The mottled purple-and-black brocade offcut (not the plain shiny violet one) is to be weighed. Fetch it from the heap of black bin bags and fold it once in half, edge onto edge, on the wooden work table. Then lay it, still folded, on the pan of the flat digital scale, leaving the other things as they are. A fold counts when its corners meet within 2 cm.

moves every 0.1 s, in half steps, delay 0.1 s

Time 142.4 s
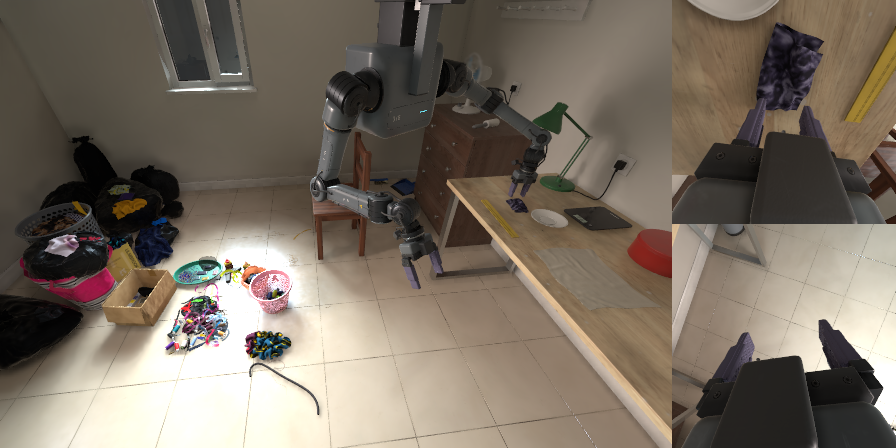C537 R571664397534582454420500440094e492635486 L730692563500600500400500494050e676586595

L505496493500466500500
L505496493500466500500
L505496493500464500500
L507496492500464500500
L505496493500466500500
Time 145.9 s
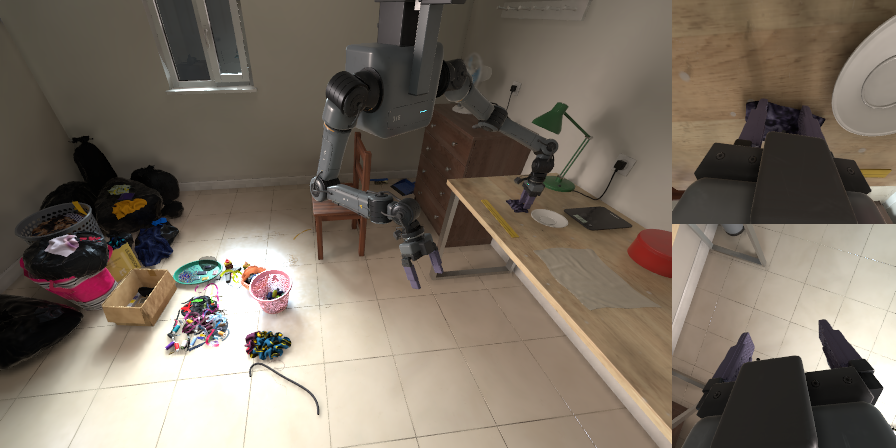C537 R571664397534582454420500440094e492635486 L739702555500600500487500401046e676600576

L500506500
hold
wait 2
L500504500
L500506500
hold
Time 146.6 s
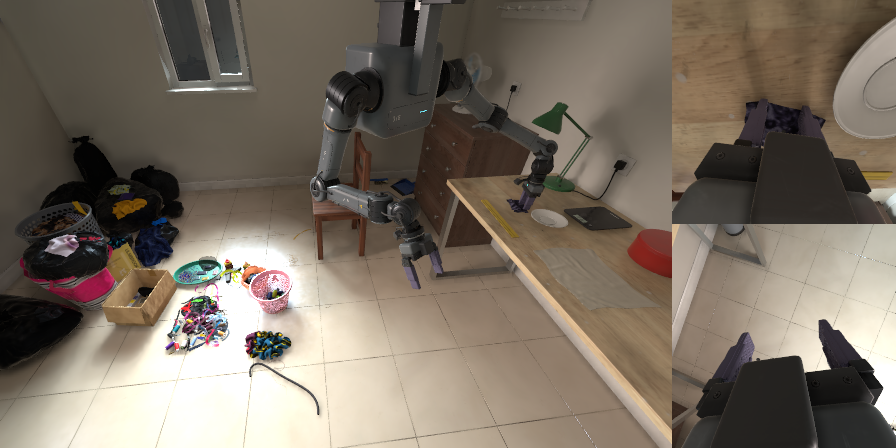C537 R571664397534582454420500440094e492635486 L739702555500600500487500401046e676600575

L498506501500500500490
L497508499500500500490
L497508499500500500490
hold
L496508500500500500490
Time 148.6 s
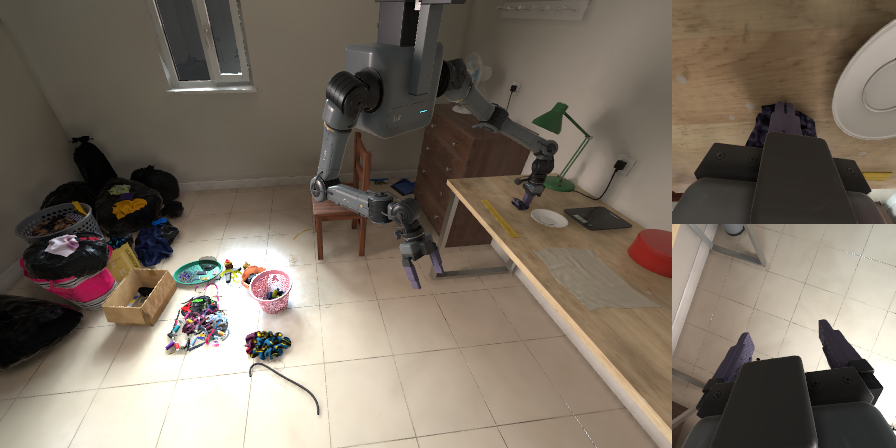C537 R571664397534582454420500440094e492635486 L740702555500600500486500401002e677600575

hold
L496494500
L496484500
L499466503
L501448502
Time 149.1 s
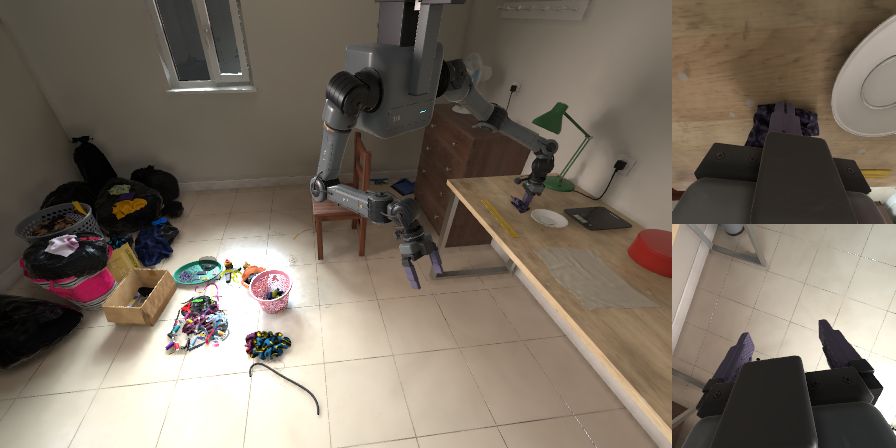C537 R571664397534582454420500440094e492635486 L739700555500600500486500401002e676599578

L500434500
L500430500
L500440500
L500454500
L497474499e504482511
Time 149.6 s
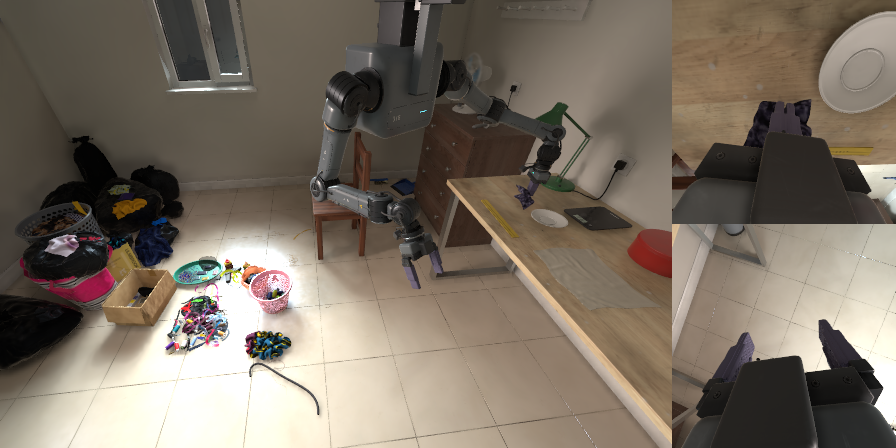C537 R571664397534582454420500440094e492635486 L739683555500600500486500401002e677593586

hold
hold
hold
hold
B505503500
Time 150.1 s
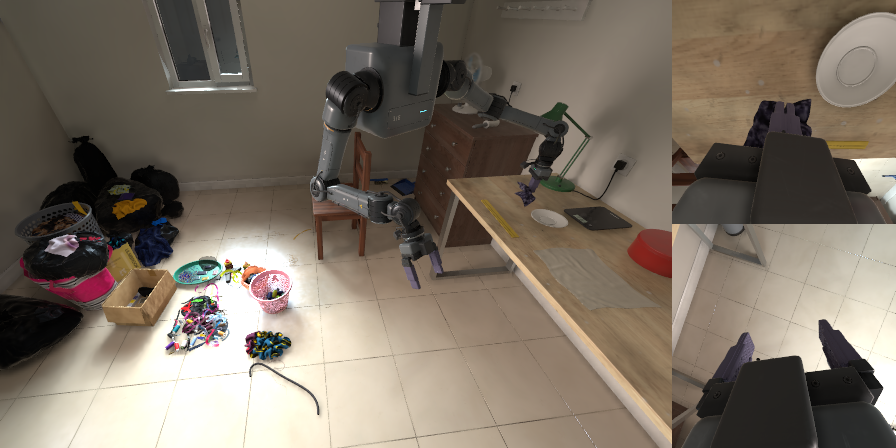C537 R571664397534582454420500440094e492635486 L739681555500600500486500401002e677591587

B515507500
B527513500
B537518500
B545522499
B551525499
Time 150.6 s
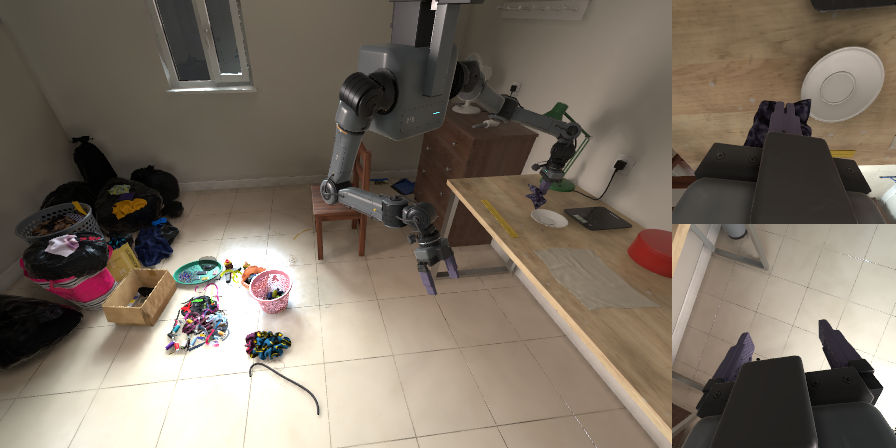C537 R586664389534582454420500440094e507635478 L755681547500600500486500401002e693591579

B555526500
B556527500
L502500499 B555526500
B551525499
B544522499
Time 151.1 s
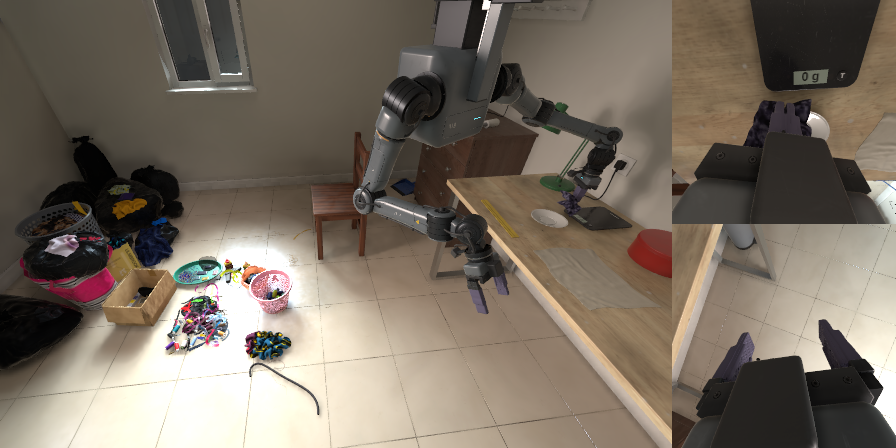C537 R616664372534582454420500441094e537635462 L785681530500600500486500401002e723591562

B536518500
B527513500
B516507500
hold
hold
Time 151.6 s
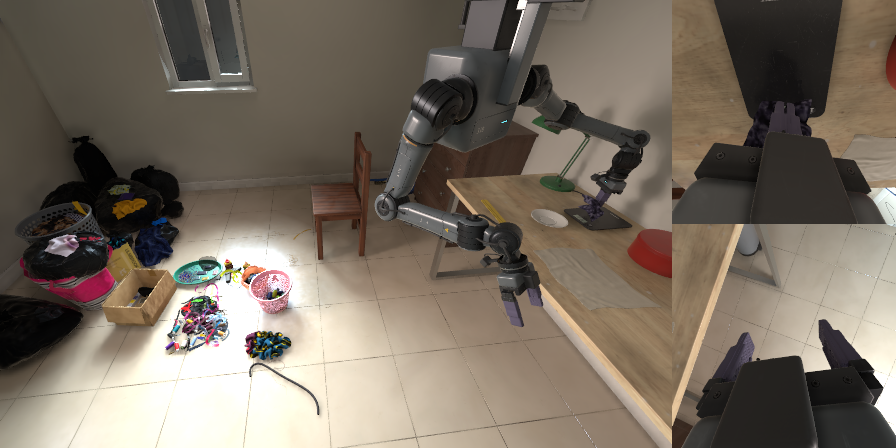C537 R629664366534582454419500441094e549635456 L798681523500600500486500401002e735591556

hold
hold
hold
hold
hold
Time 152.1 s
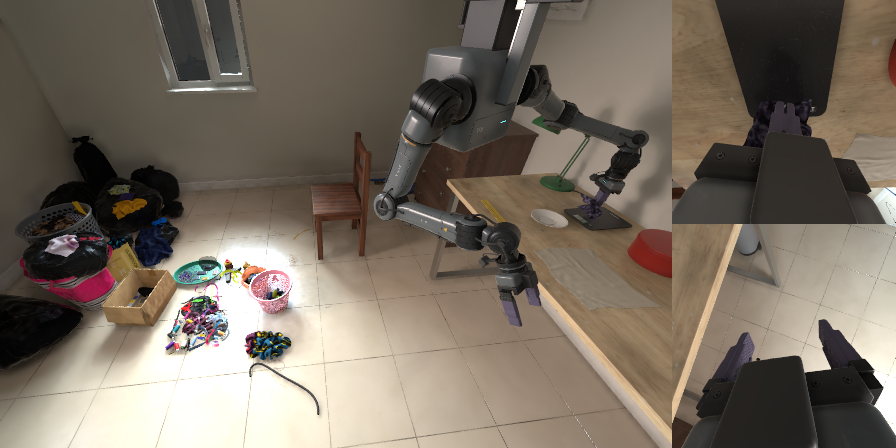C537 R628664366534582454420500441094e549635456 L797681524500600500486500401002e735591556

hold
L512506500501494493500
L522514502498490485500
L530522504499486478500
L537522505499482473500
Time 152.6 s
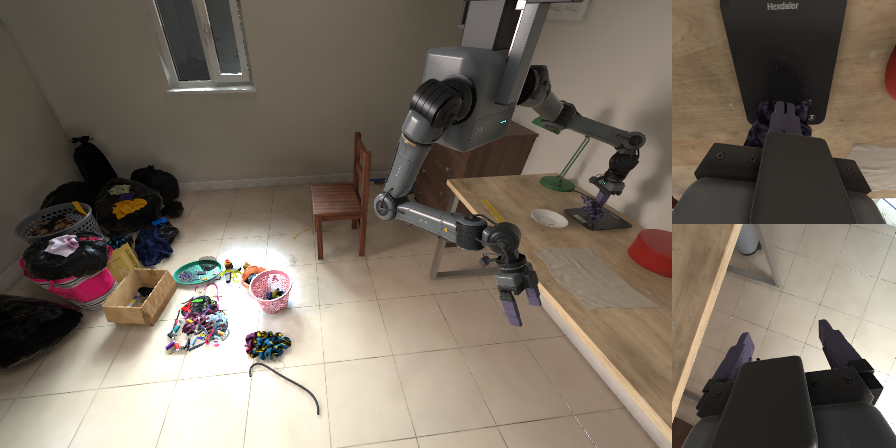C537 R628664366534582454420500441094e549635456 L801684525510599500493501400002e733593558

L536520503497486479500
L530518501498492488500
L530516500499496494500
L528514501
L525516500
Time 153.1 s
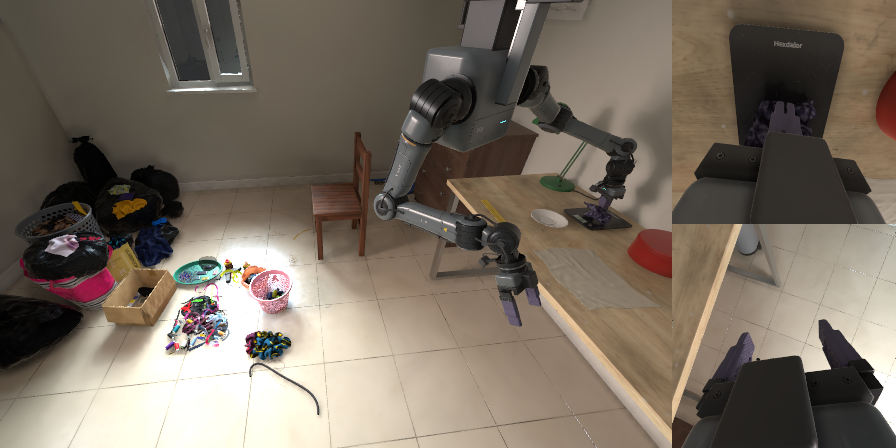C537 R628664366534582454419500441094e549635456 L810689525521598500501500400002e732595556

L525516500
L525516500
L522518499
L521520500
L521520500
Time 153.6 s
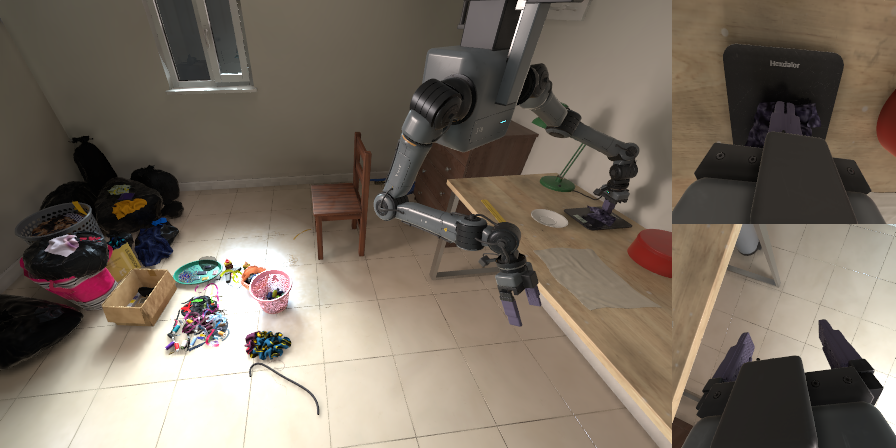C537 R628664366534582454419500441094e549635456 L816694525521598500501500400002e736597546

L517518502
L513514499
L507508501
hold
hold
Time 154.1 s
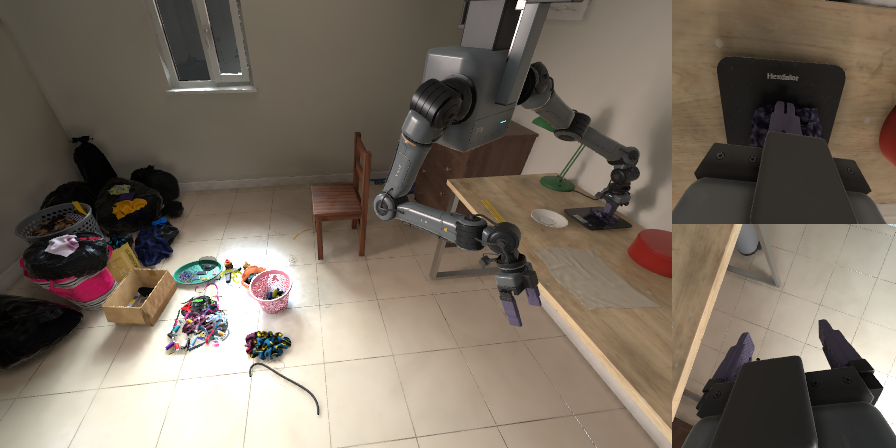C537 R628664366534582454420500441094e549635456 L819697525521598500501500400002e738597538

hold
hold
L500502500
L500504500
L500506500
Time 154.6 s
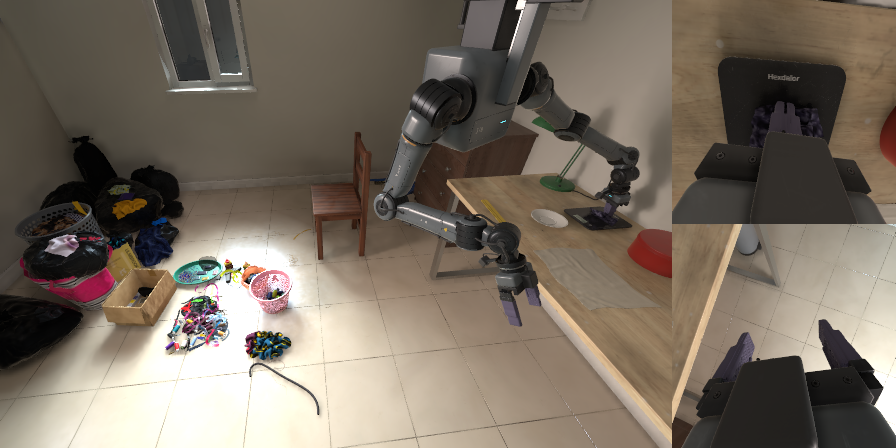C537 R628664366534582454420500441094e549635456 L819697525521598500501500400002e738596538

L500506500500500500510
L498506501500500500509
hold
hold
L497502499502500499509
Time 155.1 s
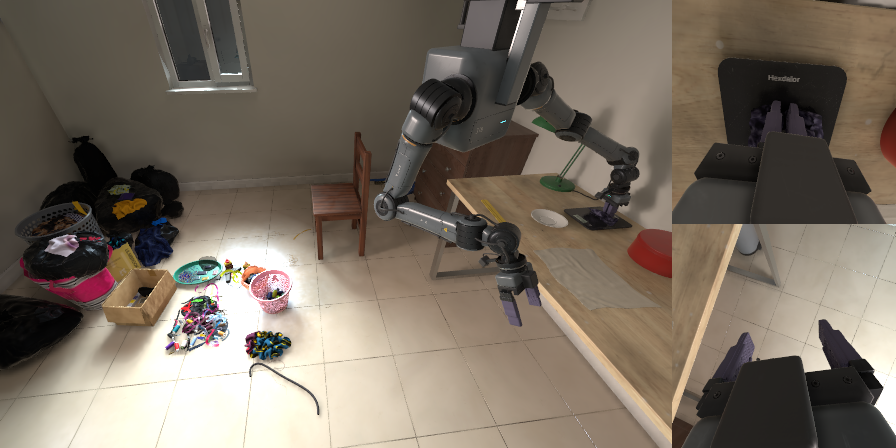C537 R628664366534582454420500441094e549635456 L819697525521598500501500400012e738596537

L498504501
hold
L498506501
hold
hold
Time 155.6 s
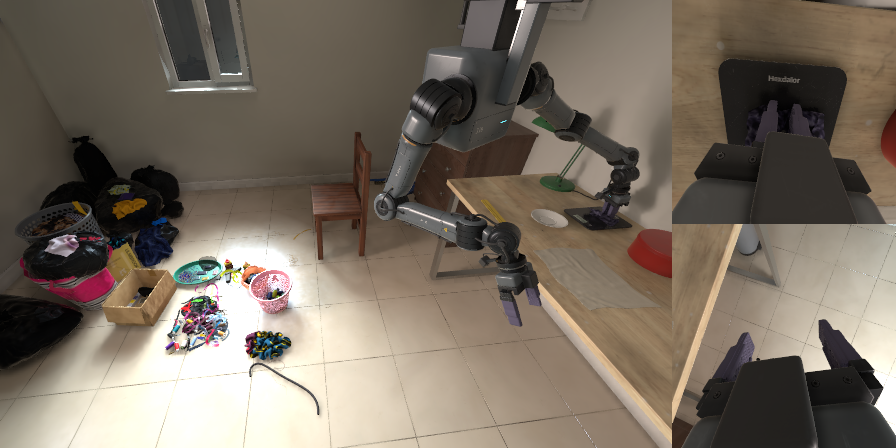C537 R628664366534582454419500441094e549635456 L820697525521598500501500400020e738597538

L496506500500500500509
L497506502
L497506502500500500510
hold
L497508502501500502510
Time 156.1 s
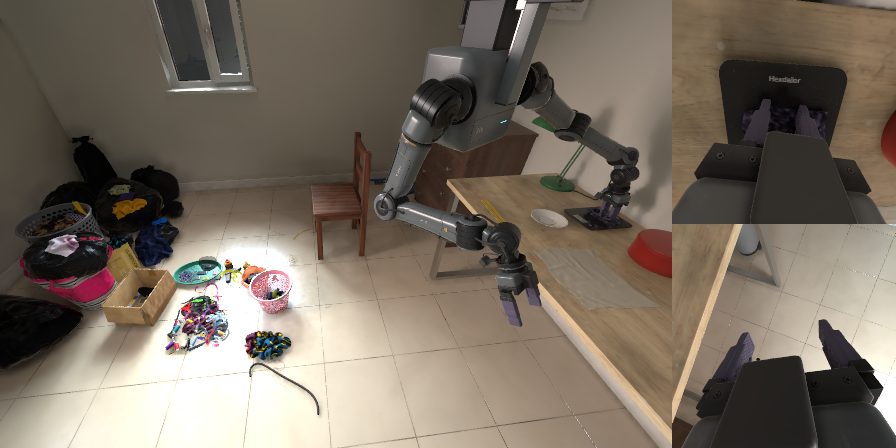C537 R628664366534582454420500441094e549635456 L820697526521598500501500400038e738597538

hold
L496506500
hold
L496506500500500500500
hold
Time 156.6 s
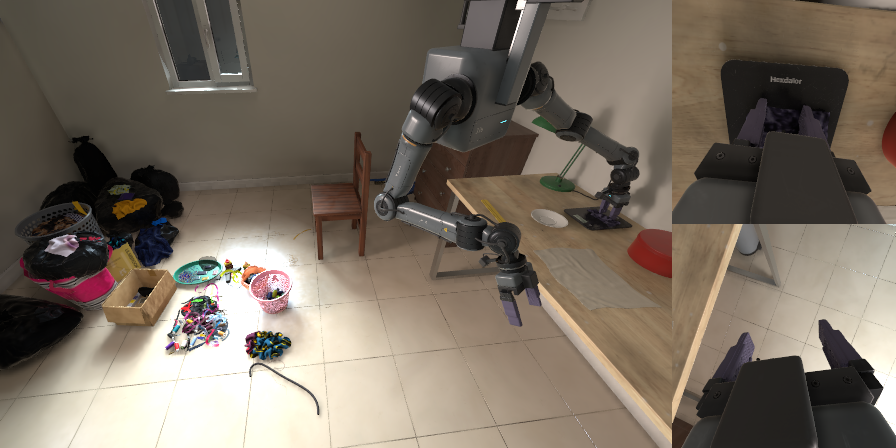C537 R628664366534582454420500441094e549635456 L820697526521598500501500400048e738596537

hold
hold
L497492499
L496482500
L497468502
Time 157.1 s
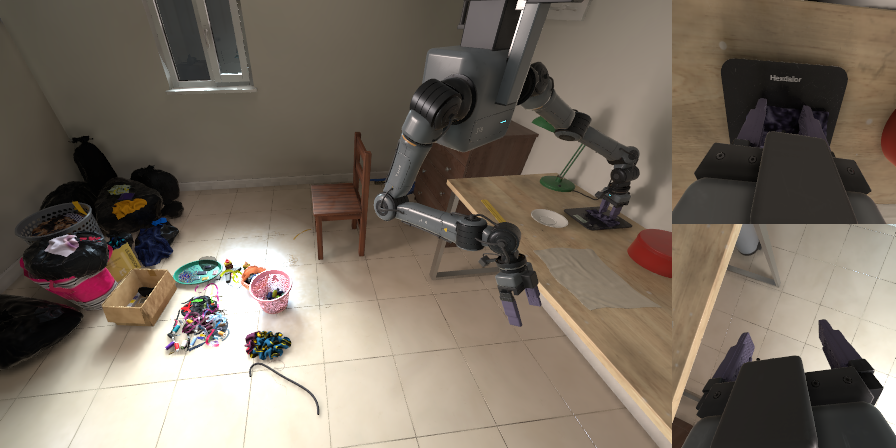C537 R628664366534582454420500441094e549635456 L819695526521598500500500400048e738596540

L496456500500498500500
L488444500
L479438500
L478446501
L484458500
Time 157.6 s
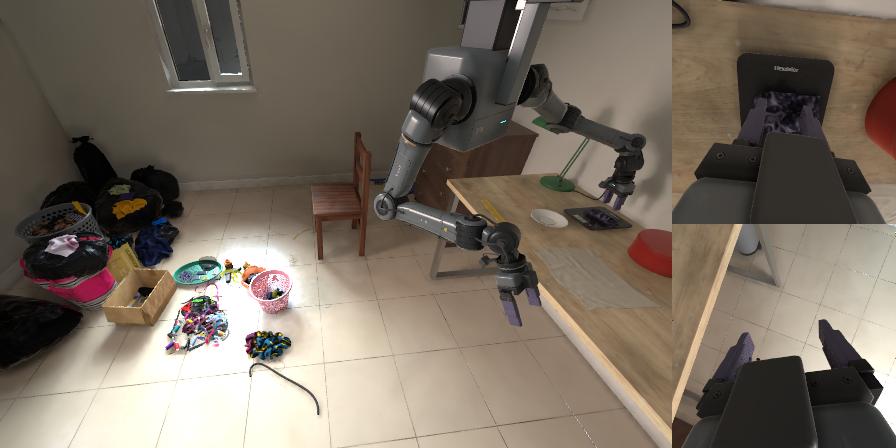C537 R628664366534582454420500441094e549635456 L815681526521598501501501400048e736592554

L490476499
hold
hold
hold
L501500502
L498500505 B500500499
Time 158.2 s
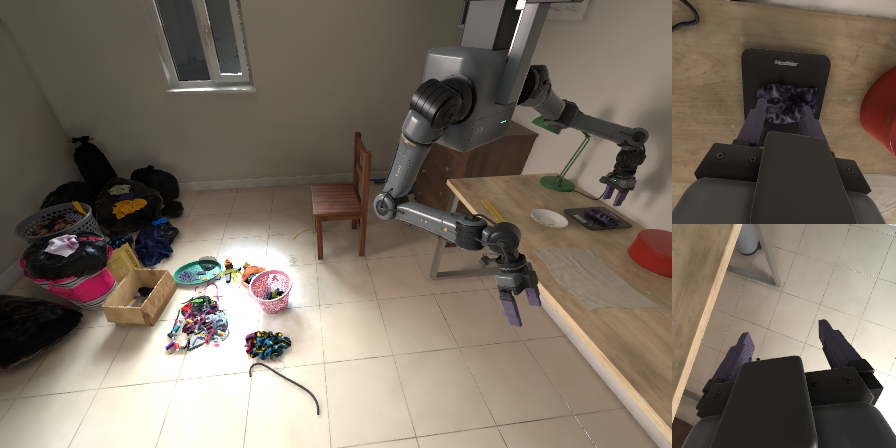C537 R628664366534582454419500441094e549635456 L814678526521598501501500400048e735591556

L497500511 B501500497
L495500516500498500500 B502500495
L496500521 B502500493
L493500529500496500500 B503500491
L491500537500494500500 B504500490
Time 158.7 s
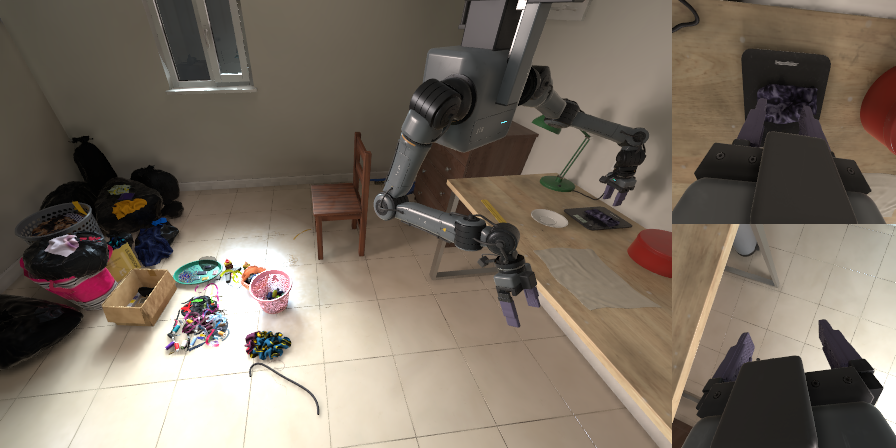C537 R626664365533582454418500442094e549635457 L814678526521598501501500400048e736589557

L490500540 B504500488
L489500545500496500500 B504500487
L486502549500494500500 B505500485
L486500553500492500500 B505500484
L487498555500492500500 B505500483
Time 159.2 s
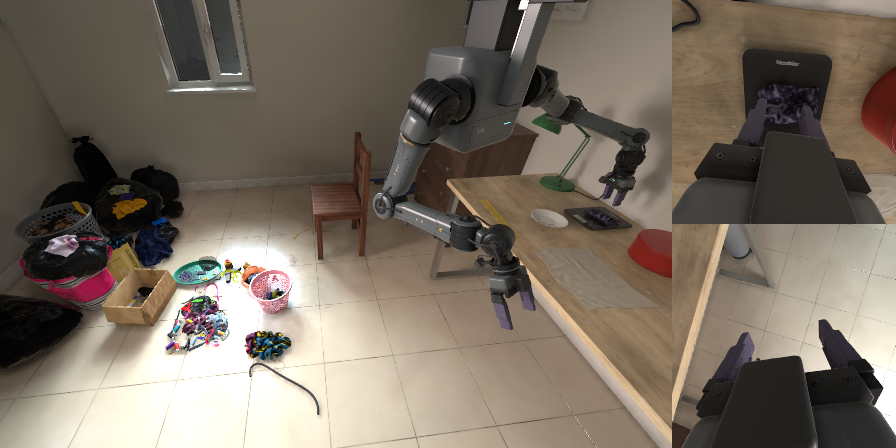C537 R621664362530582452415500447094e549635458 L814678526521598501501500400048e737585557

L485500559500494500500 B506499483
L481502561500494500500 B506499482
L483502560500492500500 B506500481
L484500562500492500500 B506500481
L484498562500492500500 B506500482
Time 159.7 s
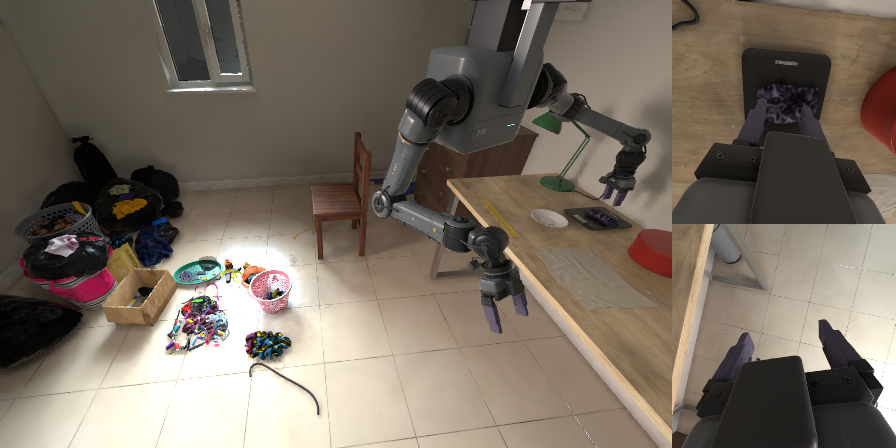C537 R613664359527582450412500453094e548635460 L814678526521598500501500400048e738583556

L483500560500494500500 B506500483
L485502559500494500500 B506500483
L487500555500494500500e479494528 B506500483
L485500552500494500500e481492527 B505500484
L488500548500494500500 B504500485
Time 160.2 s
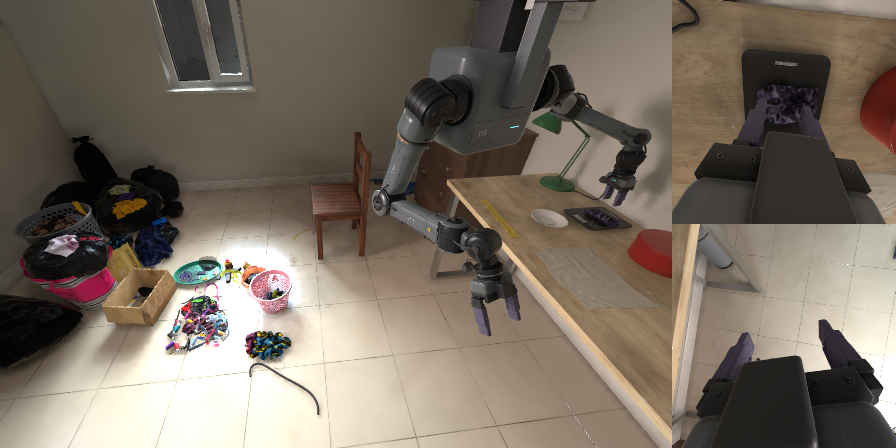C537 R606664357524582448409500459094e547635461 L814678526521598500501500400048e737581554

L487502546500494500500 B504499487
L490500540500494500500 B504499488
L491500533 B504500490
L494500526500496500500 B503500492
L496500523 B502500494
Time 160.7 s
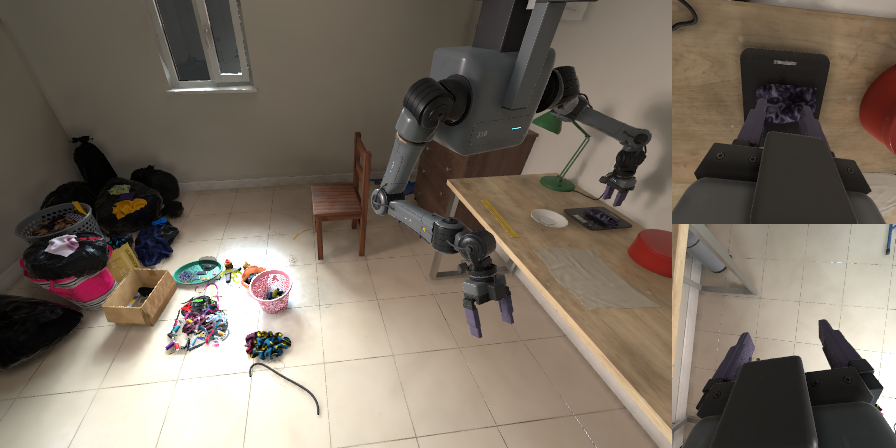C537 R601664355521582447407500463094e547635462 L814678526521598500501500400048e736581552

L495500516 B501500495
hold
L501500502
hold
L500500500
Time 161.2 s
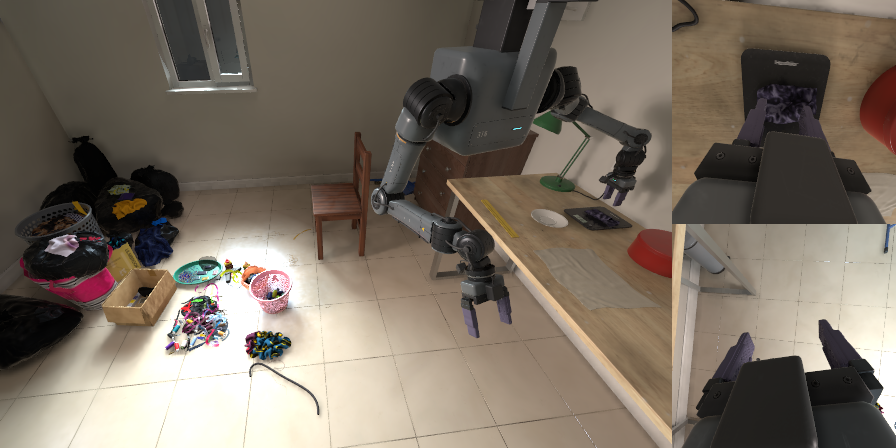C537 R600664355521582447407500464094e547635463 L814678526521598500501500400048e736581551

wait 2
L501500497501508502494e498508497
L499498494501518502500e498512497
L497498490504526503500
L497498490504532503500e504500495
L499496489504534503500e503506494
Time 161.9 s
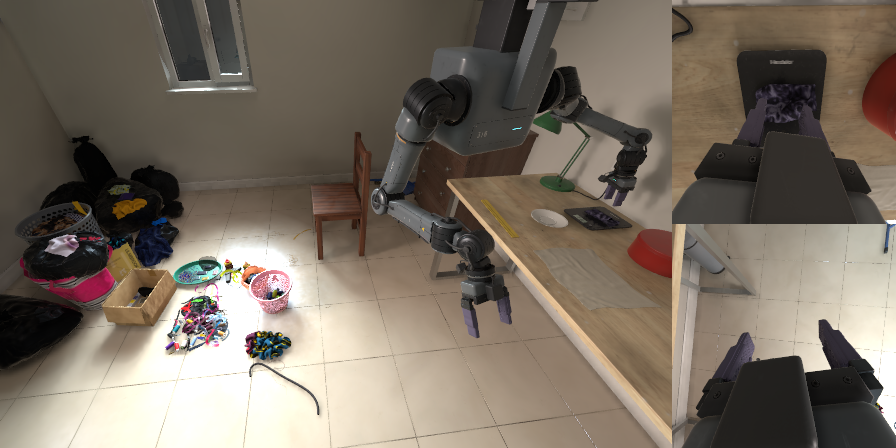C537 R600664355521582447407500464094e547635463 L814677525519598499485502401042e736583550

L497498490503534505500e507500492
L498498488503534505500
L499496489504534503500
L497498490504534503500e508494493
L497498490505534504500e508502489
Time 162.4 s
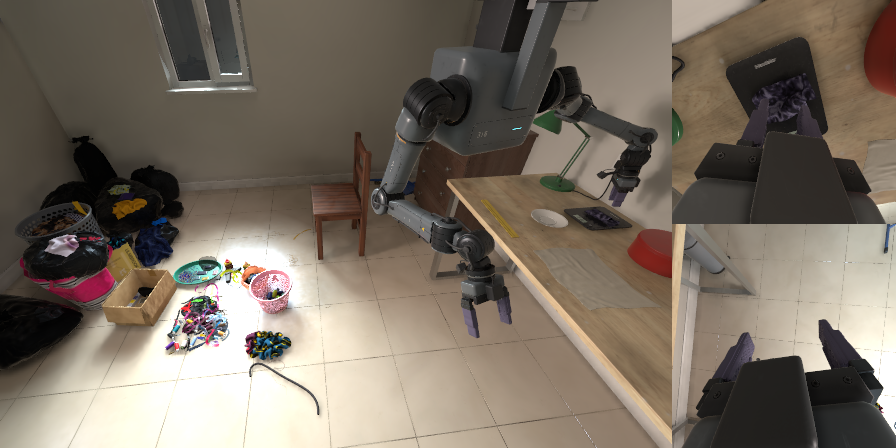C537 R600664355521582447407500464094e547635463 L813677522515599496454504411042e739581548

L498496488505532504500
L499496489504532503500
L498498492502534503500
L497498490503534505500
L497496490505534504500e512492489
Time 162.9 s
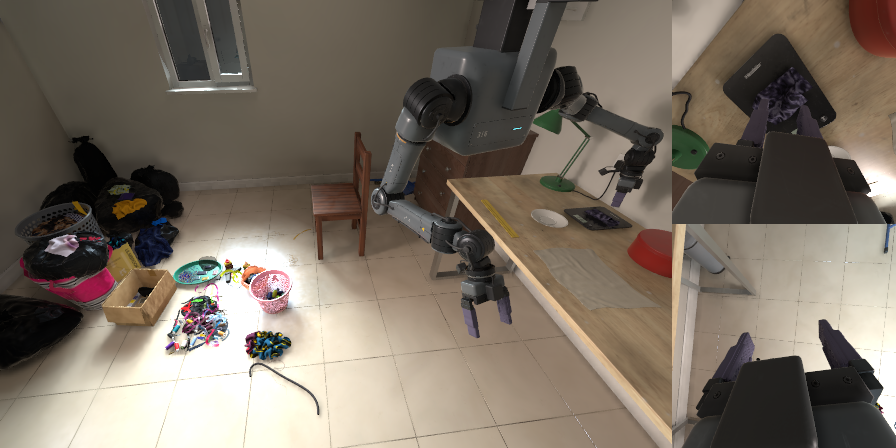C537 R600664355521582447407500464094e547635463 L812676519510599495428504431042e742579545

L499496489504534503500e506504490
L497498490504534503500
L497498490505534504500
L499498489503532505500
L499496489502532503500
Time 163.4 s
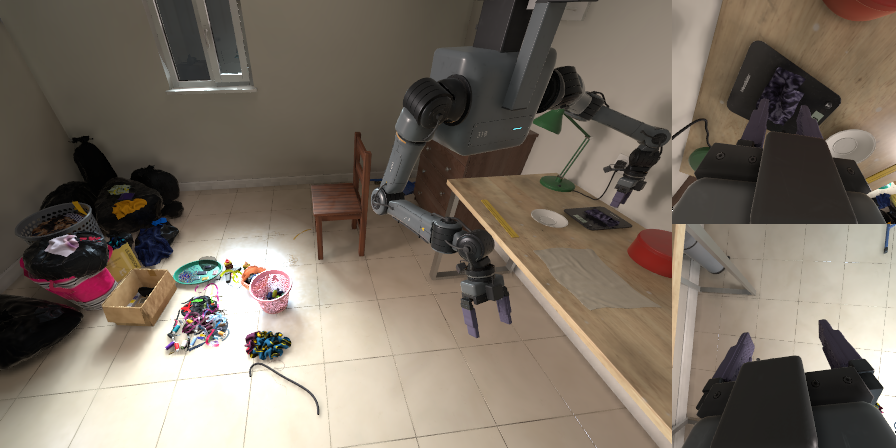C537 R600664355521582447407500464094e547635463 L812675516505600497409503458042e746577542

L497496490504534503500
L497498490504534503500
L497498490504534503500
L498496492505532504500
L498498492503528505500
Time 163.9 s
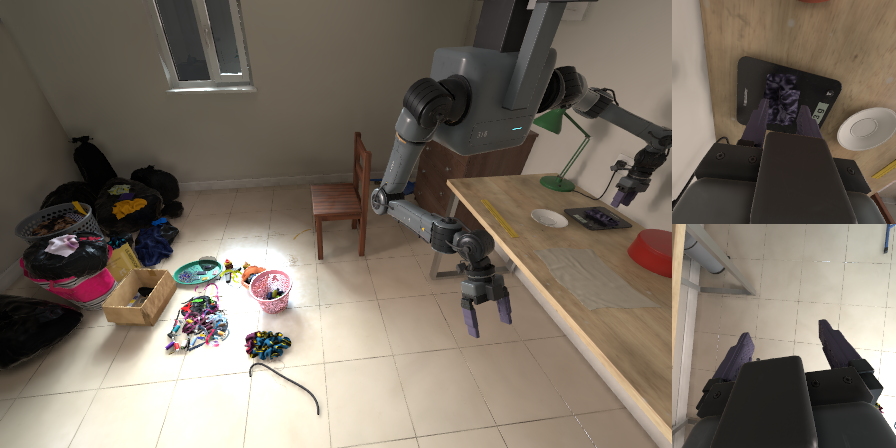C537 R600664355521582447407500464094e547635463 L811674513502600499401502489042e749573539

L501498493501522502500
L499498498
L498500501
L498500501501500502500
hold
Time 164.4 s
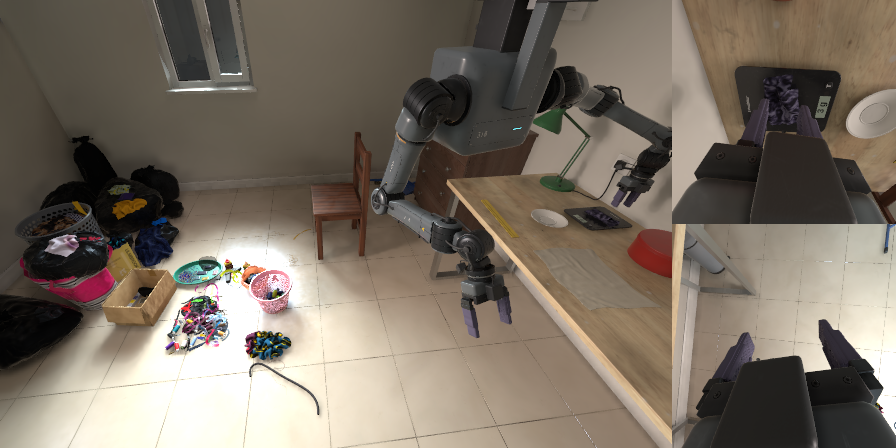C537 R600664355521582447407500464094e547635463 L811674512500600500400500502042e750572537

L502500499
hold
hold
L500500500
R500510500e500510500 L500510500e497510504
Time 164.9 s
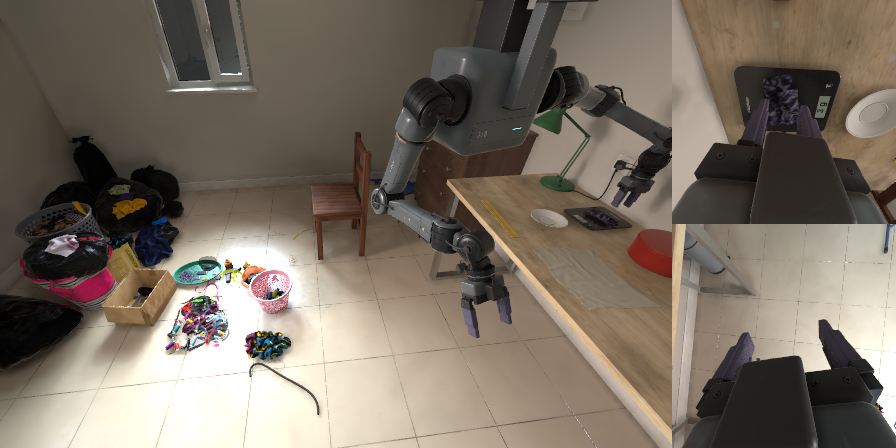C537 R600664355521582447407500464094e547635463 L811674512500600500400500502042e750572537

R500526500e500526500 L500526500e497526504
R498540501e498538501 L498540501e498538501
R500546500e497540499 L500546500e500542500
R500544500e497540499 L500544500e500542500
R500532500e504540500 L502532499e497538504
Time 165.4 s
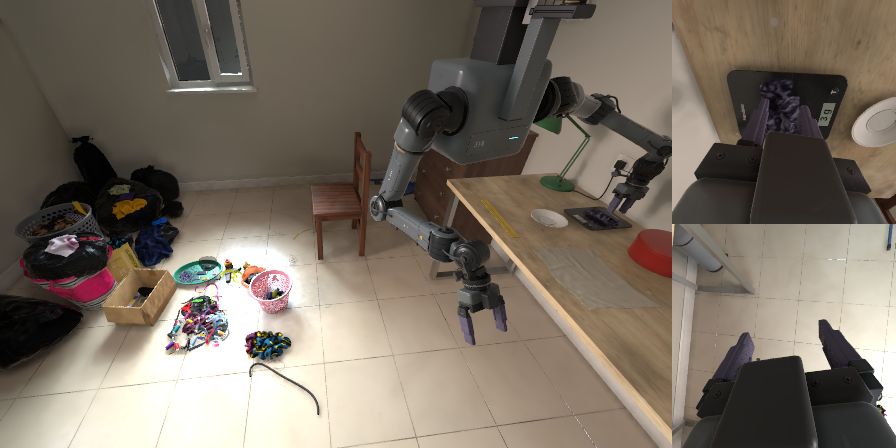C537 R600674355521582447407500464094e546644462 L811684512500600500400500502042e750582537

R500516500e505526502 L502516499
L500504500
hold
hold
hold
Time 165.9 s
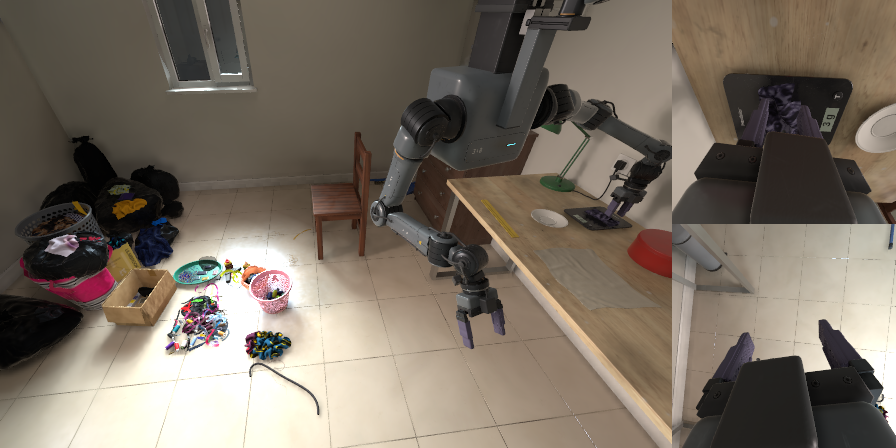C537 R600676355521582447407500464094e547647463 L811686512500600500400499502042e750584537

L500508500499500498497
L500516500
L498524501
L500528500
L498528501
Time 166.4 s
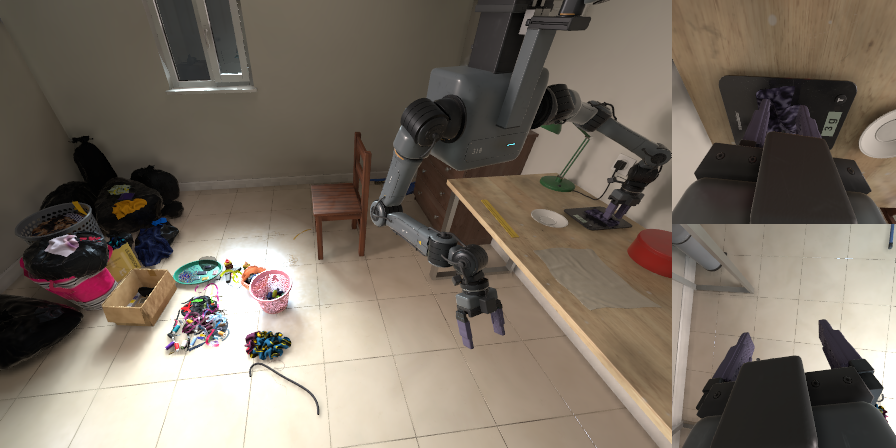C537 R600676355521582447407500464094e547647463 L811691512500600500400500502039e750586536

L500524500
L500520500
L499516498
L500514500
L500510500
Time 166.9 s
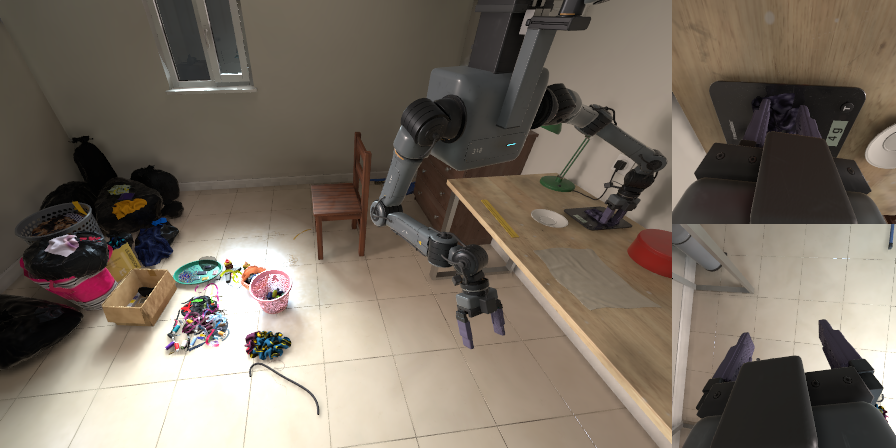C537 R600676355521582447407500464094e547647463 L810697512500600500400500502039e751589533

L500504500500502500500
hold
hold
hold
hold
L500504500
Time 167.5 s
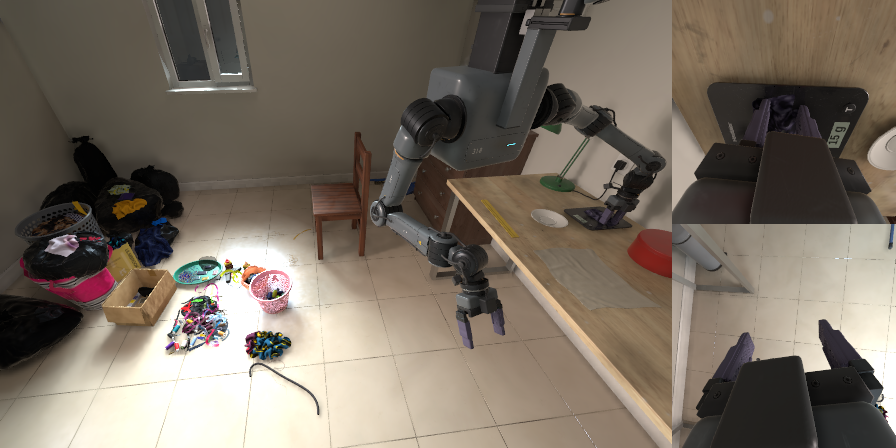C537 R600676355521582447407500464094e547647463 L810697512500600500400500503039e751589533

L500506500
L500506500
L500506500500500500497
hold
L500506500500500500493
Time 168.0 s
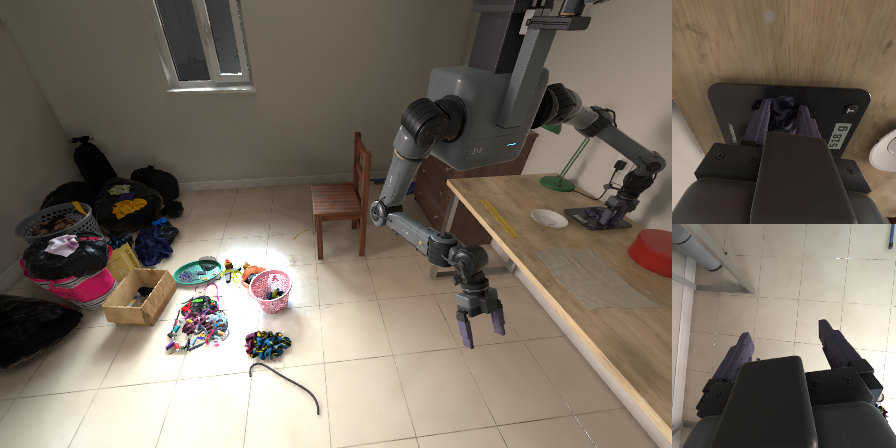C537 R600677355521582447407500464094e547647463 L811698512501600500400501503039e751590533

hold
L500504500
hold
L498506501
hold
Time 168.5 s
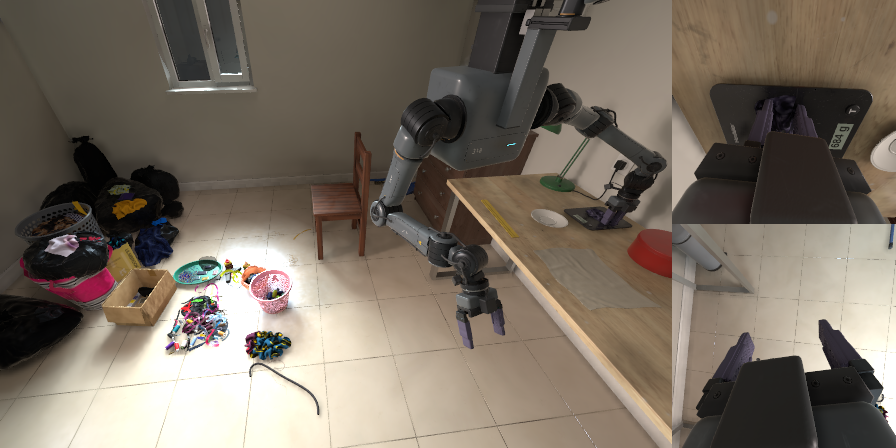C537 R600677355521582447407500464094e547647463 L812698512501600500400501503032e751590532

hold
L498498501
L498496501500500500490
L502496499
L506498499500500500490
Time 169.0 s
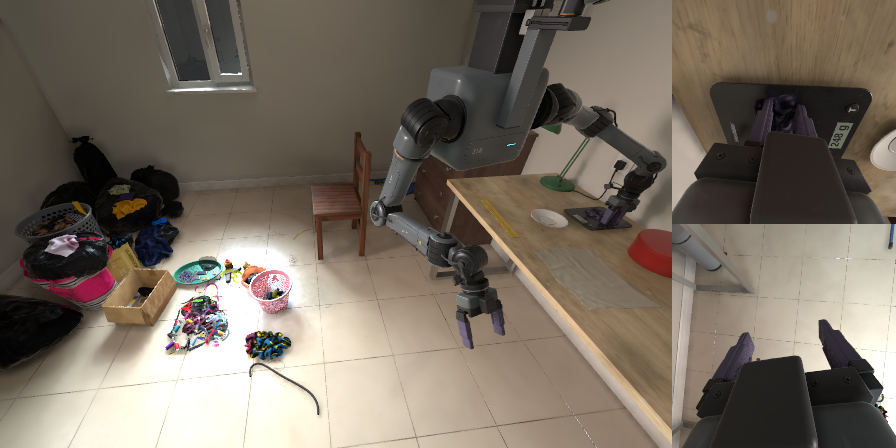C537 R600677355521582447407500464094e547647463 L811697512501600500400501503032e751589532

L509500500
L511500499
L509500500500500500490
L509500500500500500490
L504500500500500500490
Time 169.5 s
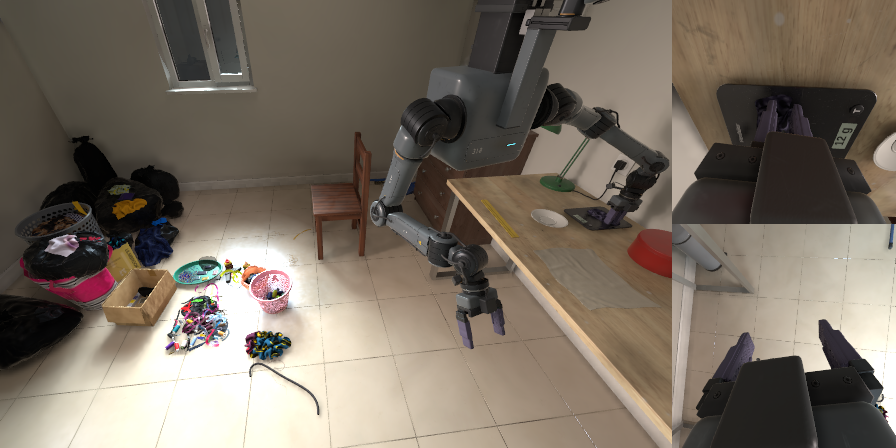C537 R600676355521582447407500464094e547647463 L814697512501600500400501503022e752590529

hold
L500500500500500500493
L502500499500500500494
hold
L500500500500500500495
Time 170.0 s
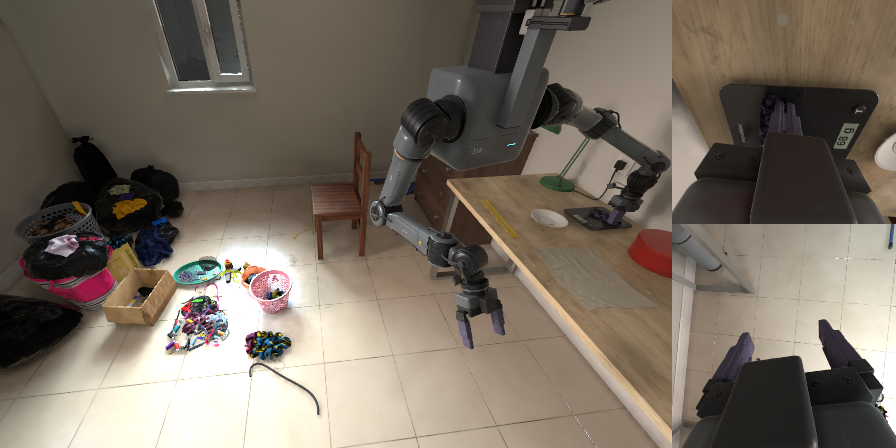C537 R600676355521582447407500464094e547647463 L814697512500600500400500503003e753590529

hold
hold
hold
L498502501500500500522
hold
